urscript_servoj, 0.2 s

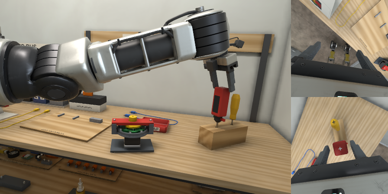R joints 45 114 -43 72 -91 84 -134, 224 -747 1079, 7 -37 -93, -98 -19 0, 64. L joints 114 24 -84 80 -70 109 -119, 455 98 1138, 0 0 -100, 0 -100 0, 110. Torso joints 380. Base. Camera -356 -295 1176, 94 -26 -22, -25 -97 5
servoj([0.7849, 1.9891, -0.7443, 1.2638, -1.5929, 1.4699, -2.3443]) # right
rq_move(107) # right
servoj([1.9845, 0.4176, -1.4614, 1.3970, -1.2300, 1.8981, -2.0837]) # left
rq_move(0) # left
set_torso([0.380])
set_base([0.000, 0.000, 0.0000])

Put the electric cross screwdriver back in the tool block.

servoj([0.7695, 2.0104, -0.6881, 1.2571, -1.5862, 1.5165, -2.3611]) # right
servoj([1.9847, 0.4183, -1.4610, 1.3981, -1.2295, 1.8982, -2.0832]) # left
set_base([0.000, 0.000, -0.0001])
